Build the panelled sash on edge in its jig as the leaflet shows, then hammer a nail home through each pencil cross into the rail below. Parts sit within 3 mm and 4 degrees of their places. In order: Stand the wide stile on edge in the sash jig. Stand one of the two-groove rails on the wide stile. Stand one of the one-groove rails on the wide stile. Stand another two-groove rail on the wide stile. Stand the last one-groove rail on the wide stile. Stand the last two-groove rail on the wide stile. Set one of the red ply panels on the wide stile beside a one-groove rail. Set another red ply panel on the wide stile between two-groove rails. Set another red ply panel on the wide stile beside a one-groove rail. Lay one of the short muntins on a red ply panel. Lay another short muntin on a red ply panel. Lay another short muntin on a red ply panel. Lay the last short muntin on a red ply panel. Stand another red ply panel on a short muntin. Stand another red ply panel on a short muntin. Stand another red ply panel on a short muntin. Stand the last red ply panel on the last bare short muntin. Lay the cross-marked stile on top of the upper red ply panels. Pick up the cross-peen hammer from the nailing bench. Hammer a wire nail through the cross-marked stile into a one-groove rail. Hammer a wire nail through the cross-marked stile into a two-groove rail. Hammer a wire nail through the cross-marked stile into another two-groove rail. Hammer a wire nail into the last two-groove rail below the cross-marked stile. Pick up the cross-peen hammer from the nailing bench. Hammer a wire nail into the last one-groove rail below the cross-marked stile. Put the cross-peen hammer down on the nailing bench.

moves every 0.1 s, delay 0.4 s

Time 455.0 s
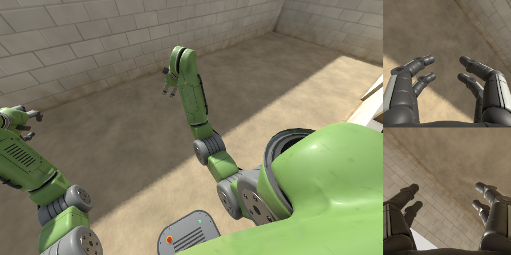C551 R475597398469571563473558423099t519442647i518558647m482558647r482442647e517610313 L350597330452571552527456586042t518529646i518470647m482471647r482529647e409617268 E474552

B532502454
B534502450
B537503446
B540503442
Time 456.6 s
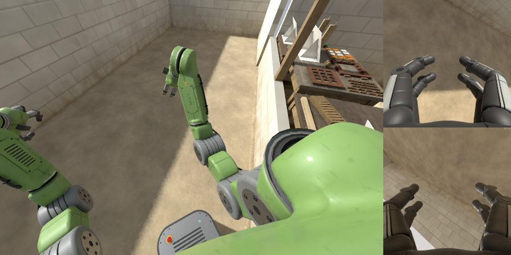C551 R475597398469571564474558423099t519442647i518558647m482558647r482442647e519610315 L350597330452571552527456586042t518529646i518470647m482471647r482529647e409617272 E474552

B561503412
B561502411
B561502412
B562502411
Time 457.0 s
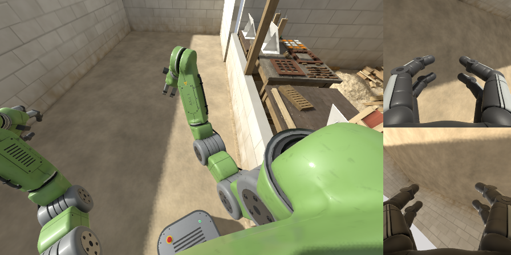C551 R475597398469571564474558423099t519442647i518558647m482558647r482442647e518610315 L350597329452571552527456586042t518529646i518470647m482471647r482529647e409617272 E474552

B563502410
B562502411
B562502411
B561502412
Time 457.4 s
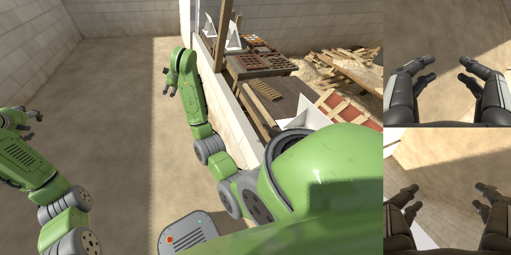C551 R475597398469571563474558423099t519442647i518558647m482558647r482442647e519610315 L350597329452571552527456586042t518529646i518470647m482471647r482529647e409617272 E474552

B560502412
B560502413
B559502414
B558502416
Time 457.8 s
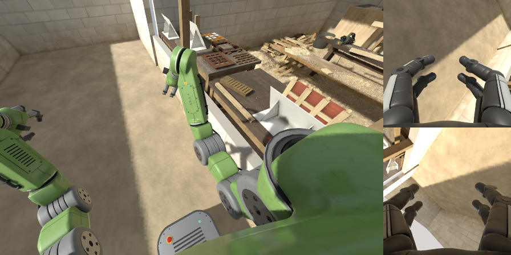C551 R475597398469571563474558423099t519442647i518558647m482558647r482442647e519610314 L350597329452571552527456586042t518529646i518470647m482471647r482529647e409617272 E474552

B556502419
B556503420
B554503422
B552503424
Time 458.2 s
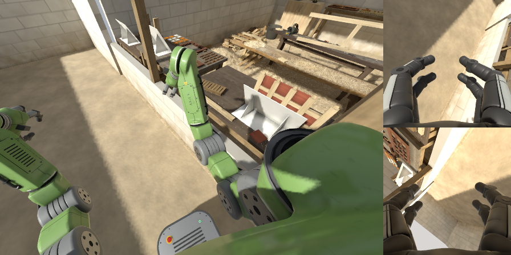C551 R475597398469571563474558423099t519442647i518558647m482558647r482442647e519610314 L350597329452571552527456586042t518529646i518470647m482471647r482529647e409617271 E474552

B550502428
B548502431
B547502433
B544503436
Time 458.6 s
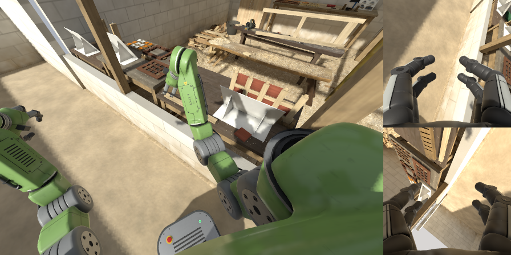C551 R475597398469571563474558423099t519442647i518558647m482558647r482442647e518610314 L350597329452571552527456586042t518529646i518470647m482471647r482529647e409617271 E474552

B542503439
B540503442
B538502446
B535502450
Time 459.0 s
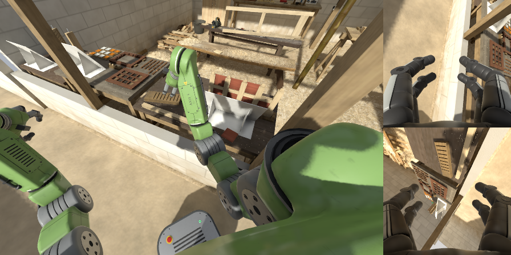C551 R475597398469571563474558423099t519442647i518558647m482558647r482442647e518610314 L350597329452571552527456586042t518529646i518470647m482471647r482529647e409617270 E474552

B532502454
B529502458
B526502462
B523502466
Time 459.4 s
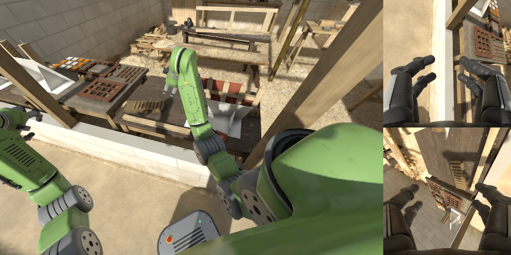C551 R475597398469571563474558423099t519442647i518558647m482558647r482442647e518610313 L350597329452571552527456586042t518529646i518470647m482471647r482529647e409617269 E474552

B520502470
B517502475
B514502480
B511501484
